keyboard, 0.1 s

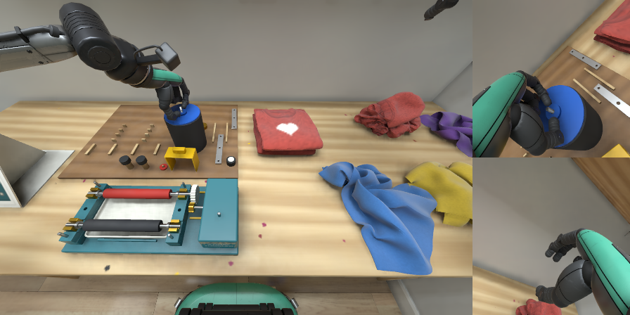R 323 21 370, 9 87 49, 16 -50 85, 48, tips 15 15 125, 24 78 126, 6 79 126, -10 40 66, -21 39 59. L -151 250 373, 6 100 2, -26 4 -97, 11, tips 18 -28 107, 18 -64 108, 7 -45 63, -10 -43 56, -22 -42 51. Base. Head 0 34. Camera 374, 0 76 65, 100 0 0

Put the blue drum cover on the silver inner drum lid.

R> x1 L> x11
